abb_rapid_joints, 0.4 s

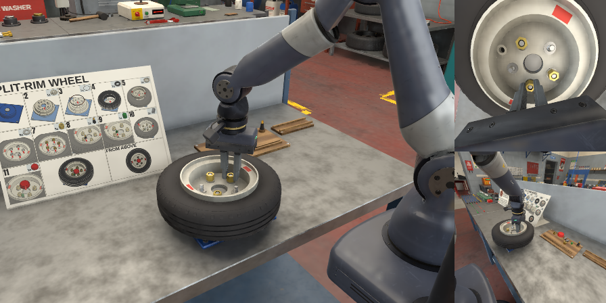R joints -30 35 92 0 52 -102, 439 216 85, 0 0 -100, 75 66 0, 16. Torso joints 530. Base. Camera -202 661 573, 73 -49 -48, -55 -83 2
MoveAbsJ [-29.6,35.5,92.3,0.1,52.1,-101.9], vmax, fine, tool0;
g_MoveTo 16.3;
Set_torso [530.0];
Set_base [0.0,0.0,0.0];

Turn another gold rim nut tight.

MoveAbsJ [-29.6,35.4,92.5,0.0,52.0,-48.3], vmax, fine, tool0;
g_MoveTo 7.5;
Set_base [0.0,-0.1,0.0];
